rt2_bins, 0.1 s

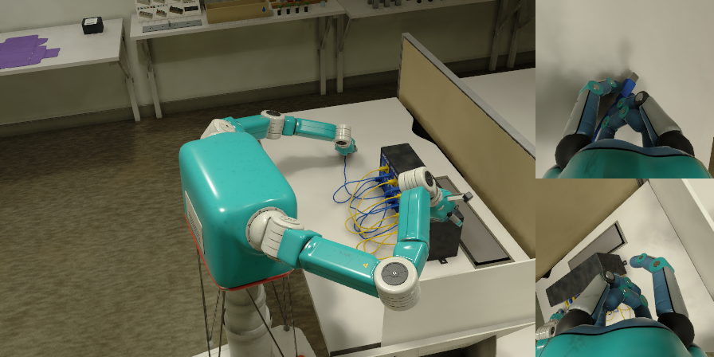R 532 -334 1023, 64 0 -77, -77 0 -64, 0, tips 0 18 95, 18 0 123, 0 -16 67, -18 0 123. L 650 495 731, 39 51 -77, 47 61 64, 0, tips 0 -18 95, 12 0 121, 0 16 67, -12 0 121. Base. Camera -305 -1257 2014, 26 77 -58, 93 -36 -7

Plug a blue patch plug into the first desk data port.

0 128 128 128 128 128 128 255 128 128 128 128 128 128 128 128 128 128 128 128 121 117 140 128 127 117 255 128 128 128 128 128 128 128 128 128 128 128 128 128 128 128
